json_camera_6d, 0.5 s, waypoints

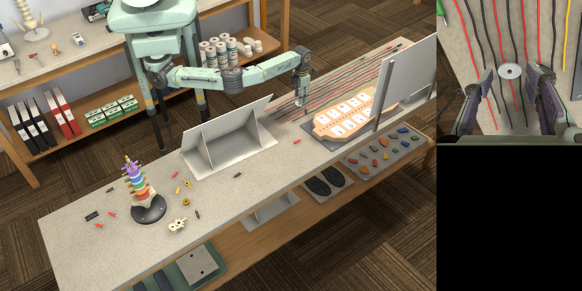R 408 -243 1902, 10 69 72, 36 64 -67, 51. Base. Camera 2039, -11 -69 -71
{"arm": {"position": [0.408, -0.243, 1.902], "rotation": [0.926, -0.330, 0.185, 0.364, 0.643, -0.674], "gripper": 0.051}, "base": [0.000, 0.000, 0.000]}

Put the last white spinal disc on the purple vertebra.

{"arm": {"position": [0.413, -0.220, 1.924], "rotation": [0.924, -0.333, 0.186, 0.367, 0.642, -0.673], "gripper": 0.051}, "base": [0.000, 0.000, 0.000]}
